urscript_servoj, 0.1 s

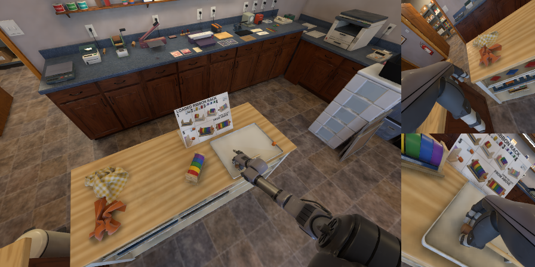R joints -11 29 73 22 -25 14, 385 -527 25, 5 -2 -100, 96 -26 6, 26, tips 15 25 124, 22 66 125, 5 66 125, -20 145 97, -44 122 86. L joints -35 50 127 19 -50 37, 352 400 224, 0 0 -100, -100 0 0, 96, tips 15 12 123, 26 -105 124, 5 -106 125, -16 -106 122, -40 -102 103. Torso joints 599. Base. Head -42 52. Camera 216 -50 946, 46 -41 -79, -67 -74 0
servoj([-0.1886, 0.5081, 1.2731, 0.3825, -0.4331, 0.2416]) # right
rq_move(185) # right
set_thumb([0.015, 0.025, 0.124]) # right
set_index([0.022, 0.066, 0.125]) # right
set_middle([0.005, 0.066, 0.125]) # right
set_ring([-0.020, 0.145, 0.097]) # right
set_little([-0.044, 0.122, 0.086]) # right
servoj([-0.6034, 0.8811, 2.2090, 0.3245, -0.8734, 0.6423]) # left
rq_move(0) # left
set_thumb([0.015, 0.012, 0.123]) # left
set_index([0.026, -0.105, 0.124]) # left
set_middle([0.005, -0.106, 0.125]) # left
set_ring([-0.016, -0.106, 0.122]) # left
set_little([-0.040, -0.102, 0.103]) # left
set_torso([0.599])
set_base([0.000, 0.000, 0.0000])
set_head([-0.7331, 0.9085])

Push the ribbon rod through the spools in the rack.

rq_move(207) # right
set_thumb([0.015, 0.030, 0.124]) # right
set_index([0.021, 0.060, 0.125]) # right
set_middle([0.005, 0.060, 0.125]) # right
set_ring([-0.020, 0.146, 0.096]) # right
set_little([-0.044, 0.122, 0.085]) # right
set_base([0.000, 0.000, -0.0002])
